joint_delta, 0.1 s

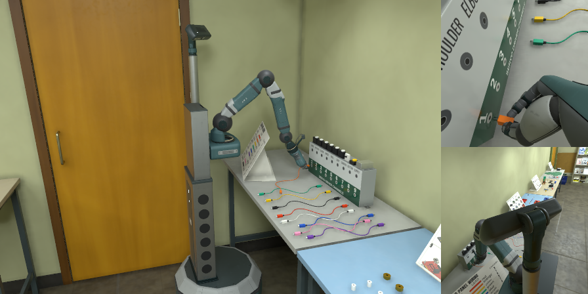R joints 14 40 127 -15 105, 550 -93 56, 65 44 -62, -8 -77 -63, 0, tips 15 36 123, 17 58 124, 7 46 62. Torso joints 716. Base. Camera -444 -1901 812, 24 93 -30, 97 -26 -3

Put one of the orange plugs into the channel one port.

R499504489507501499t503513495i502485494m500500500 B500500500
